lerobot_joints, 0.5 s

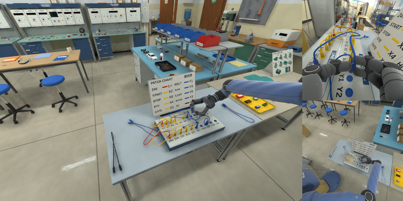R joints 87 49 -116 67 -45 74 102, 816 -342 110, -24 88 -40, 94 31 12, 1, tips 0 -13 157, 15 8 159, -15 12 160. Torso joints 723. Base. Head -2 38. Camera 144 -11 751, 78 -2 -62, -3 -100 -1
{"j1.pos": 87.4, "j2.pos": 49.1, "j3.pos": -116.0, "j4.pos": 66.9, "j5.pos": -45.0, "j6.pos": 74.0, "j7.pos": 102.4, "grip.pos": 0, "thumb_x.pos": 0.0, "thumb_y.pos": -13.2, "thumb_z.pos": 157.0, "index_x.pos": 15.2, "index_y.pos": 7.9, "index_z.pos": 159.0, "middle_x.pos": -15.2, "middle_y.pos": 12.1, "middle_z.pos": 160.0, "t1.pos": 723.4, "forward.pos": 0.0, "left.pos": 0.0, "turn_left.pos": 0.0, "pan.pos": -1.9, "tilt.pos": 38.1}

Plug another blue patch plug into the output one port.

{"j1.pos": 87.1, "j2.pos": 48.8, "j3.pos": -116.0, "j4.pos": 66.6, "j5.pos": -45.0, "j6.pos": 74.2, "j7.pos": 102.3, "grip.pos": 0, "thumb_x.pos": 0.0, "thumb_y.pos": -1.2, "thumb_z.pos": 149.8, "index_x.pos": 15.2, "index_y.pos": -0.8, "index_z.pos": 154.2, "middle_x.pos": -15.2, "middle_y.pos": 0.2, "middle_z.pos": 153.9, "t1.pos": 723.4, "forward.pos": 0.0, "left.pos": 0.0, "turn_left.pos": 0.0, "pan.pos": -2.0, "tilt.pos": 38.1}
